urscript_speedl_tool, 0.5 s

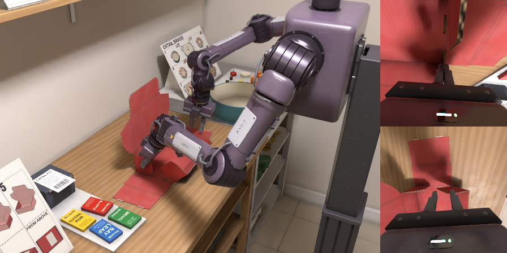R 37 779 1388, -8 99 15, 92 14 -37, 31. L -152 839 1215, -42 89 20, -43 0 -90, 2. Base. Camera 885, 1 49 87, 100 -2 0

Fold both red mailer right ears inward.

speedl(in_tool([-0.001, -0.086, 0.027, -0.11, 0.00, 0.00]), a=5) # right
rq_move(182) # right
speedl(in_tool([0.000, 0.000, 0.000, 0.00, 0.00, 0.00]), a=5) # left
rq_move(255) # left
set_base([0.000, 0.000, 0.000])
